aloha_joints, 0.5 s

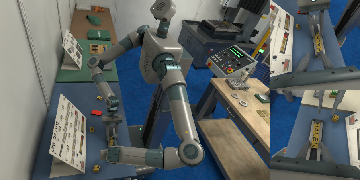R joints 61 -5 -111 96 -136 51 30, 359 276 886, 3 49 -87, 100 -6 0, 46. L joints 2 75 -30 108 -83 61 -80, 393 410 940, -3 -50 -87, -100 5 0, 46. Torso joints 903. Camera 512 930 1910, -27 -72 -64, -96 24 14
[0.043, 1.308, -0.515, 1.885, -1.442, 1.070, -1.389, 0.36, 1.061, -0.094, -1.930, 1.672, -2.375, 0.891, 0.519, 0.36, 0.903]

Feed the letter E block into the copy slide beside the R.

[0.043, 1.307, -0.516, 1.884, -1.442, 1.070, -1.389, 0.36, 1.024, 0.046, -1.880, 1.983, -2.573, 1.197, 0.889, 0.36, 0.903]
